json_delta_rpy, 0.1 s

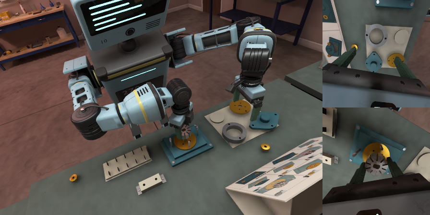R 441 75 99, 0 0 -100, -59 81 0, 60. L 506 317 162, 0 0 -100, -98 18 0, 110. Base. Camera 883 -104 676, -72 18 -67, 37 91 -16

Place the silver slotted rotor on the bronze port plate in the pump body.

{"right": {"position": {"x": 0.2, "y": -0.2, "z": -0.9}, "rotation": {"roll": 0.3, "pitch": 0.0, "yaw": 0.0}, "grip": 0.45}}
